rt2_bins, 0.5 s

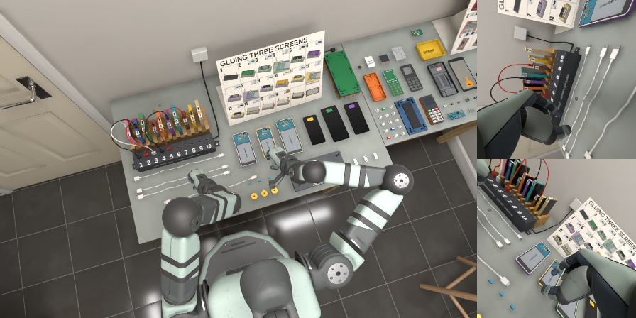R 440 -182 142, -2 13 -99, 100 9 0, 12, tips 13 22 105, 13 57 106, 5 36 63, -8 34 55. L 450 106 109, -1 46 -89, -100 1 1, 9, tips 13 -24 105, 13 -54 106, 5 -37 62, -8 -34 56. Base. Camera 201 36 1253, 25 -9 -96, -28 -96 2

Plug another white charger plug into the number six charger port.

0 128 128 128 128 128 128 218 128 128 128 128 128 128 128 128 128 128 128 128 128 129 128 128 128 128 227 128 128 128 128 128 128 128 128 128 128 128 128 134 189 128
